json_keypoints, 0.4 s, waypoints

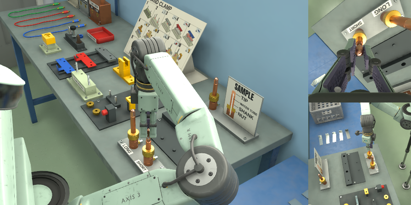R 540 238 1006, 0 0 -100, 35 94 0, 14. Base. Camera 283 -483 1633, 29 77 -57, 94 -35 1
{"arm": {"points": [540.1, 238.2, 1126.4, 534.4, 222.4, 1006.4, 546.2, 254.1, 1006.5]}, "base": [0.0, 0.0, 0.000]}

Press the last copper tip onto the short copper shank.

{"arm": {"points": [539.9, 238.5, 1119.4, 536.4, 229.1, 999.4, 543.1, 247.9, 999.4]}, "base": [-0.2, -0.5, 0.000]}
